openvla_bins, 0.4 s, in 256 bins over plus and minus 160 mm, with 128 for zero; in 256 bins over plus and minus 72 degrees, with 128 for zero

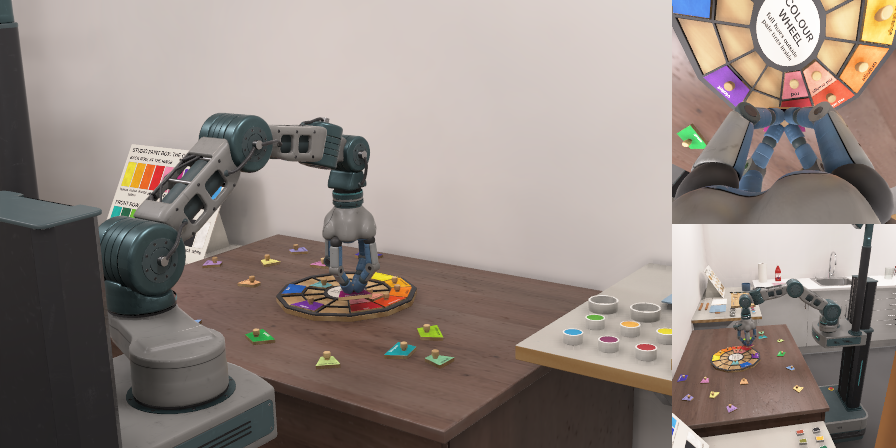R 32 117 1940, 5 97 25, 81 11 -57, 7, tips 0 -12 157, 13 0 157, 0 14 157, -13 0 157. Base. Camera 1508, -5 -97 -25

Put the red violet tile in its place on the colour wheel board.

103 136 131 129 159 135 1 128 128 128 128 128 128 128 128 128 128 128 128 128 128 128
